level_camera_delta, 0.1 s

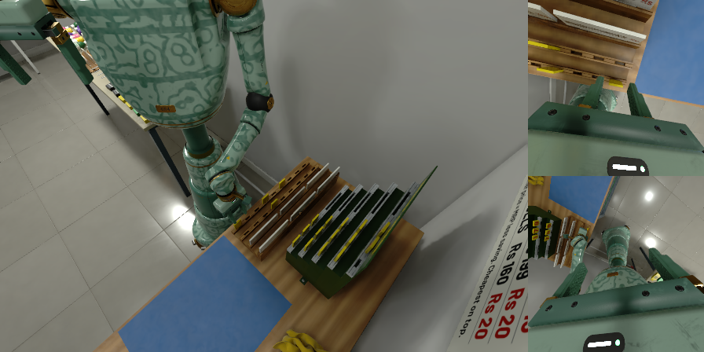R -389 244 400, 0 100 0, -100 0 3, 110. L -120 825 399, 18 97 -16, -70 1 -72, 43. Base. Camera 959, -3 82 57, 100 3 0

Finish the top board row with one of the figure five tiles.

R500500500 L485538509500500501500 B500500500
